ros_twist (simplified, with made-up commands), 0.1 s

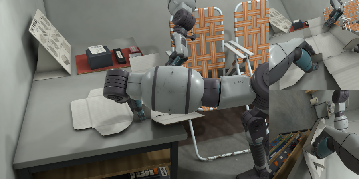R 570 -123 871, 63 1 -77, -1 100 0, 0, tips 22 47 152, 31 64 154, 6 64 154. L 764 124 839, -34 -1 -94, -2 100 0, 23, tips 21 -34 153, 30 -77 154, 6 -78 154. Base. Camera 956 1006 1470, -17 -85 -50, -97 23 -6

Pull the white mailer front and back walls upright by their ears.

right_twist: {linear: {x: 0.027, y: 0.004, z: 0.001}, angular: {x: 0.01, y: 0.28, z: -0.04}}
right_gripper: {position: 0.000}
right_thumb: {thumb_x: 0.000, thumb_y: 0.000, thumb_z: 0.000}
right_index: {index_x: 0.000, index_y: 0.000, index_z: 0.000}
right_middle: {middle_x: 0.000, middle_y: 0.000, middle_z: 0.000}
left_twist: {linear: {x: -0.007, y: -0.012, z: 0.034}, angular: {x: 0.01, y: -0.69, z: -0.05}}
left_gripper: {position: 0.017}
left_thumb: {thumb_x: 0.000, thumb_y: 0.000, thumb_z: 0.000}
left_index: {index_x: 0.003, index_y: 0.012, index_z: 0.000}
left_middle: {middle_x: -0.001, middle_y: 0.012, middle_z: 0.000}
cmd_vel: {linear: {x: 0.000, y: 0.000}, angular: {z: 0.00}}
